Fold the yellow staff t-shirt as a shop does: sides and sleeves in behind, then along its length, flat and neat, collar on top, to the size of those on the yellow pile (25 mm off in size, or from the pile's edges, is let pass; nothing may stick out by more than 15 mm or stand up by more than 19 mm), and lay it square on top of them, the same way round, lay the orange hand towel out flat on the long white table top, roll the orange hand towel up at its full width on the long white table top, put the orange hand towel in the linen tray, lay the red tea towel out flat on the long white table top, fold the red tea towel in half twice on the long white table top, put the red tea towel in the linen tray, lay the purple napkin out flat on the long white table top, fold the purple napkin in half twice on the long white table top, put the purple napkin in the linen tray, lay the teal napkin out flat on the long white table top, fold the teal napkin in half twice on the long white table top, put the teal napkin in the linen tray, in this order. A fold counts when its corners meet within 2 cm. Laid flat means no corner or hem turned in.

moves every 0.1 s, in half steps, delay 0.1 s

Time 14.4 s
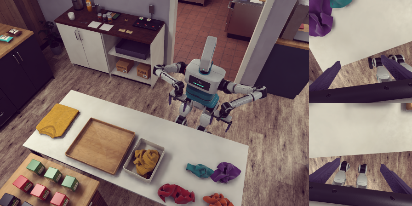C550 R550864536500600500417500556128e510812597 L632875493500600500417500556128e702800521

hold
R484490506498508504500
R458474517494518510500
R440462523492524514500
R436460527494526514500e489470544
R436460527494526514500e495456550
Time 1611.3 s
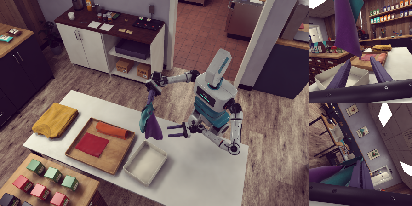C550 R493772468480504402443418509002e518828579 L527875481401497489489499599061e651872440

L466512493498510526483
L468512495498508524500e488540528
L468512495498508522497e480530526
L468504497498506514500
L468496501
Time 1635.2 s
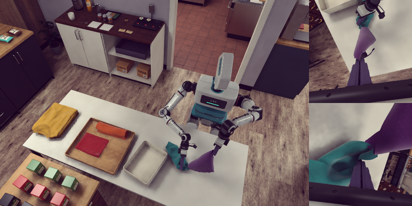C550 R555924422486572431486430430002e523879531 L603834413485597480559525577002e672792465

hold
hold
hold
hold
hold
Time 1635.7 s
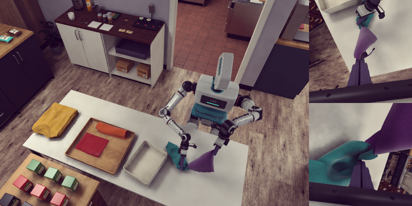C550 R555924422486572431486430430002e523879531 L603834413485597480559525577002e672792465

hold
hold
R500500500500500500514
R500498500500500500508
hold
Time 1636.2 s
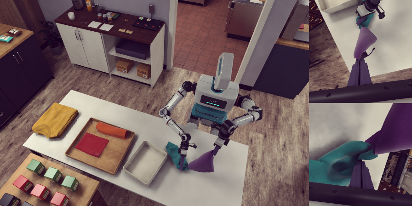C550 R555924422486572432486430430002e523879531 L603834413485597480559525577002e672792465

hold
hold
R500498500
R500498500500500500508
hold
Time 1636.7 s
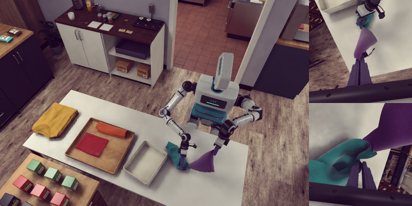C550 R555924422486572432486430430010e523879531 L603834413485597480558525577002e672792465

hold
hold
R500500500500500500508
R500498500
hold
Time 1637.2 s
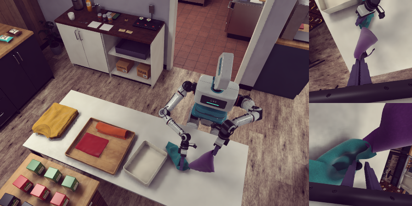C550 R555924422486572432486430430026e523879531 L603834413485597480559525577002e672792465

hold
R500492504500500500505
R502474510
R504460516500500500505
R504458520
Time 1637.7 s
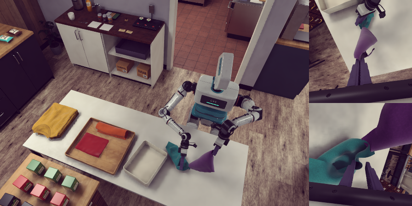C550 R555919424486571431486430430036e522878532 L603834413485597480559525577002e672792465

R504458520500500500504e486480500
R502458518
R504460520498504496504 L496498500500498502500
R504466524492510486500 L488492500496496504500
R504470526486516480504 L480486502492496504500
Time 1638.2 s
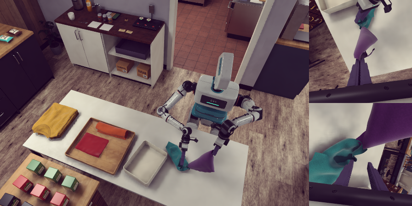C550 R556908429487571430483429432044e518875534 L603834413484597480557526578002e672792465

R504472528484518478500 L476484502490496504500
R504472528482516478503 L478484500490494506500
R504472528482516478500 L478484500492494508500e498486512
R506472528484518478504 L478484500492494506500
R506472528484518478500 L478484500490494506500
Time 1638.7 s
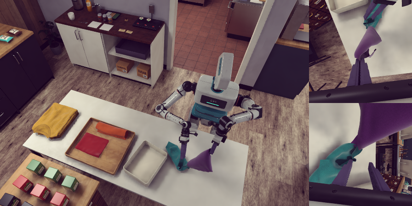C550 R558900437489561421458425448055e516880543 L597830414481594471552535578002e671789468

R504472528484516480504 L478484500490496506500
R502470528484516480500 L478484502492496506500
R502470528482516478503 L478484500492494506500
R504472528482518478500 L478484500490494506500
R508474524484516478500 L480484500490496506500
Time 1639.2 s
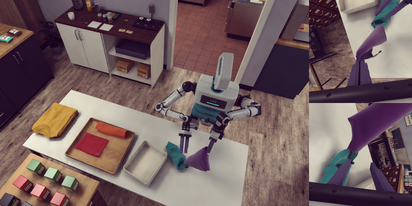C550 R559892445487550414436429469062e517885551 L591826414478590462546544577002e670786470

R516482514482512474500 L484486500492498506500
R520488506480510472500 L484488500492498504500
R522490504480510472500 L482486498492496504500
R522488506480510472500 L482486498492496504500
R520488506482510472500e526528524 L484486498492498504500
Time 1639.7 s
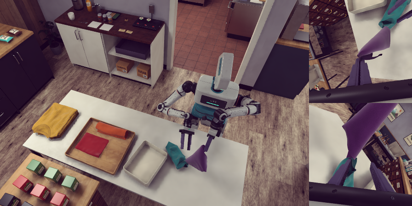C550 R564888448487537408418444489062e523894558 L586822414475585454541552575002e668785472

R520488506482510472500e528528522 L486486500490498504500
R520490506480510472500e534532525 L486486500490498504500
R520490508480510472500e540534527 L484486498492498504500
R520488506480510472500e542532525 L484486498492498504500
R520488506480510472500e546530525 L484486498492496506500
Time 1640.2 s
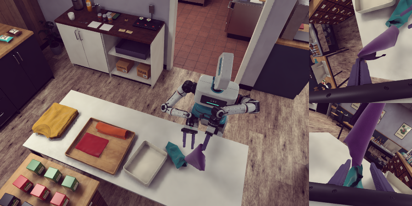C550 R569884450486522404405468506062e533902565 L581818414473580447538560571002e667783474

R518488508480510472500e548528525 L484486498492496506500
R518488508480510472500e550528525 L484486500492498504500
R518490506480510472500e554526523 L484486500492498504500
R516492504484508478500 L488488500492498504500
R508494502492504488500 L494494500
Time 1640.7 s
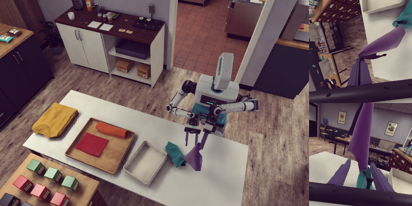C550 R574881451481508402402496519062e547909571 L577815414471575440533566567002e665782476

hold
hold
R500502500
hold
hold
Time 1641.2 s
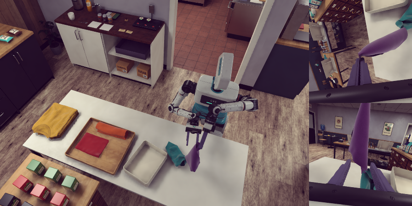C550 R575881451480507402402500520062e547909571 L576814414471574439532567566002e665782476

hold
hold
hold
hold
hold
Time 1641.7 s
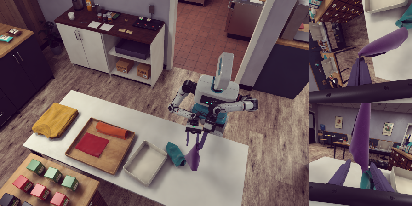C550 R575881451480507402402500520062e547909571 L576814414471574439532567566002e665782476

hold
hold
hold
hold
hold
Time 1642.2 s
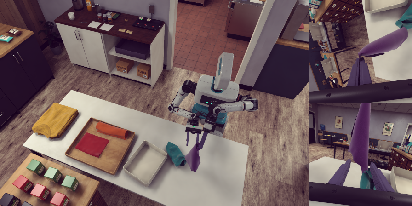C550 R575881451480507402402500520062e547909571 L577814414471574439532567566002e665782476

hold
hold
hold
hold
hold
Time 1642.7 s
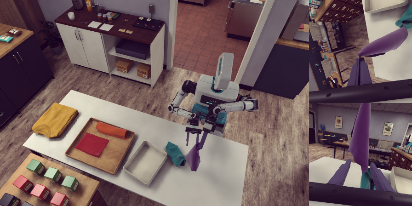C550 R575881451480507402402500520062e547909571 L577814414471574439532567566002e665782476

hold
hold
hold
hold
hold
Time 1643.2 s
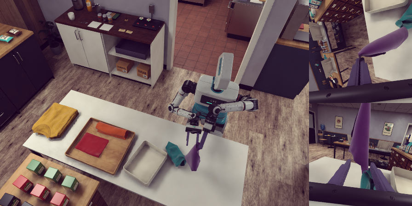C550 R575881451480507402402500520062e547909571 L576814414471574439532567566002e665782476

hold
hold
hold
hold
R502500500500502500500 L500500498504488508500
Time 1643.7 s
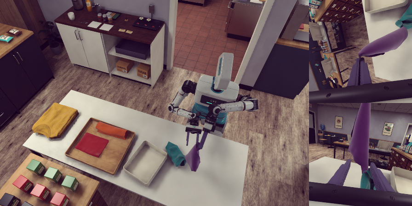C550 R575881451480507402402500520062e547909571 L576814414471574439532567566002e665782476

L502500500510478516500
R504500500500502500500 L502500500510474520500e500494506
R504500500500504500500 L502500500510474522500e500492506
R504500500 L502498502510474520500
R504500500500502500500 L502500502510474520500
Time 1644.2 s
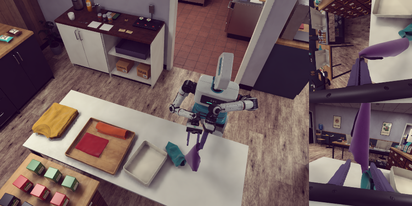C550 R576881451477507403403500523062e550910570 L577814414472575440504564577002e664781477

R502500500500502500500 L500500500510474520500
R502500502500504500500 L502500500510474520500
R504500500 L502500502512474522500
R506500500500502500500 L502500502510474522500
R504500500500502500500 L502500500510474520500
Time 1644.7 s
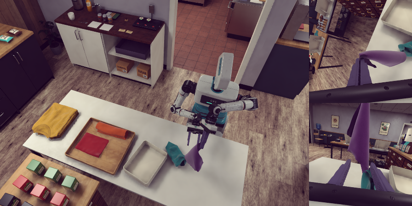C550 R577881451475507403403500525062e553911570 L577814414472575441472553580002e665781478

R502500500500504500500 L502500500510474520500
R504500500 L500500500510474520500e498494506
R504500500500502500500 L502500500510476520500e500494508
R502500500500502500500 L502498502510476520500e500496504
R504500500500502500500 L502498500510474520500
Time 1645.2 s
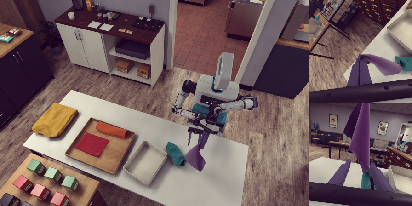C550 R578881451472507404404500528062e556912569 L577814414472576441445537575002e665780479

R504498500500504500500 L502500500510474520500
R504500500 L502500502510474520500
R504500500500502500500 L502498500510474522500
R504500500500502500500 L500498500510476520500
L500500500506486512500
